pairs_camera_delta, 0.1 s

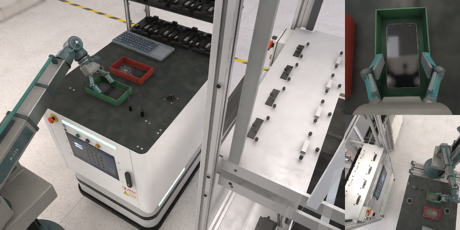R -314 -133 1445, 57 77 28, -52 61 -60, 77. Base. Camera 954, -1 -71 -71

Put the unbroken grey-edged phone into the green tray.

position x=+0 y=-14 z=-14 rotation rx=+0.1 ry=+0.0 rz=+0.0 | base forward=+0 left=+0 turn_left=+0.0
